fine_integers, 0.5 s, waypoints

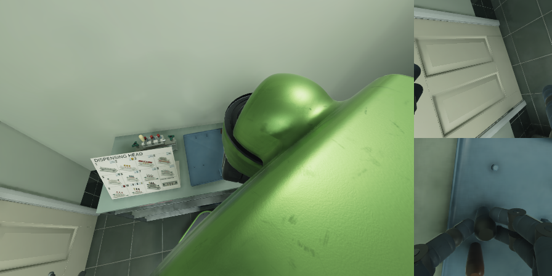R 368 -725 48, -5 1 -100, -93 37 5, 15, tips 0 -17 145, 12 15 146, -12 16 146. L 427 421 110, 68 18 -71, -68 -18 -71, 126, tips 0 75 145, 12 -74 147, -12 -74 147. Base. Head -52 55. Camera 77 -59 919, 35 -45 -82, -79 -61 0
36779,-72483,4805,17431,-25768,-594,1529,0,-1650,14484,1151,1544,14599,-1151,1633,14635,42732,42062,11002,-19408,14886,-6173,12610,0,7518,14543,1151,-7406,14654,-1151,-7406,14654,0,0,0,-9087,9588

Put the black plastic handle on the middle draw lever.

37346,-71509,12738,17247,-25209,3537,22,0,-1121,14324,1152,1102,14463,-1151,1176,14453,42717,42087,10999,-19417,14884,-6185,12610,0,7519,14542,1152,-7410,14652,-1151,-7410,14652,-5,-4,-1,-9073,9591
